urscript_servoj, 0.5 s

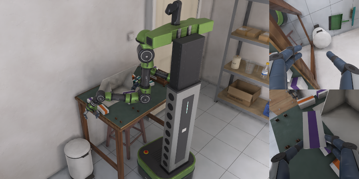R joints -43 -6 113 -124 94 -122, 297 172 919, 16 62 -77, 95 -31 -6, 49, tips 0 -32 145, 12 34 147, -12 34 147. L joints 60 -5 106 -4 -55 -162, 309 596 829, 18 3 -98, 26 96 7, 65, tips 0 42 146, 12 -40 146, -12 -40 147. Torso joints 657. Base. Camera -1218 1221 2168, 68 -48 -55, -57 -82 0
servoj([-0.7517, -0.0960, 1.9669, -2.1662, 1.6376, -2.1236]) # right
rq_move(157) # right
set_thumb([0.000, -0.032, 0.145]) # right
set_index([0.012, 0.034, 0.147]) # right
set_middle([-0.012, 0.034, 0.147]) # right
servoj([1.0551, -0.0956, 1.8414, -0.0653, -0.9622, -2.8188]) # left
rq_move(123) # left
set_thumb([0.000, 0.042, 0.146]) # left
set_index([0.012, -0.040, 0.146]) # left
set_middle([-0.012, -0.040, 0.147]) # left
set_torso([0.657])
set_base([0.000, 0.000, 0.0000])

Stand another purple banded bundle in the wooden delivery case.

servoj([-0.3801, -0.3405, 2.3272, -2.1088, 1.5908, -1.7582]) # right
rq_move(186) # right
set_thumb([0.000, -0.005, 0.135]) # right
set_index([0.012, 0.010, 0.141]) # right
set_middle([-0.012, 0.010, 0.141]) # right
servoj([1.0547, -0.0943, 1.8395, -0.0662, -0.9621, -2.8182]) # left
rq_move(122) # left
set_index([0.012, -0.041, 0.146]) # left
set_base([0.000, 0.000, 0.0001])
